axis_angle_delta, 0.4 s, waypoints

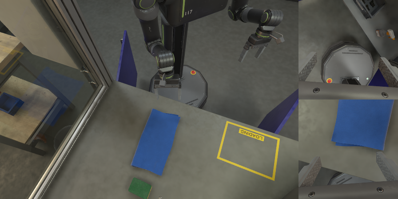R 342 -248 847, 37 -9 -93, -45 -89 -9, 98. L 305 237 853, 19 -26 -95, 3 -96 27, 110. Camera 739 -429 1666, -46 9 -88, 37 93 -9

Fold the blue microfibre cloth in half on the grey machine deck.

right position: 3.6 1.1 -4.7; rotation: 0.67 0.59 -0.46 11.2; gripper: 4.7
left position: 0.0 0.0 0.0
